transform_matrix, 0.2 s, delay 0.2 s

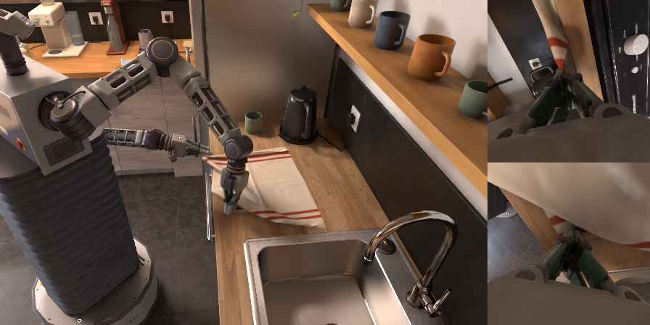R 300 -676 23, -24 -4 -97, 16 -99 0, 0. L 488 -374 23, 61 -75 -26, -16 20 -97, 2. Camera -360 -1255 898, 62 49 -61, 63 -78 1
right matrix: 0.957 0.158 -0.244 0.300 0.153 -0.987 -0.039 -0.676 -0.247 0.000 -0.969 0.023; gripper: 0.000
left matrix: -0.776 -0.165 0.608 0.488 -0.630 0.195 -0.751 -0.374 0.005 -0.967 -0.256 0.023; gripper: 0.002

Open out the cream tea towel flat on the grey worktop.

right matrix: 0.955 0.156 -0.250 0.270 0.152 -0.988 -0.038 -0.685 -0.253 -0.002 -0.967 0.024
left matrix: -0.777 -0.164 0.608 0.488 -0.630 0.198 -0.751 -0.375 0.003 -0.966 -0.257 0.023; gripper: 0.000
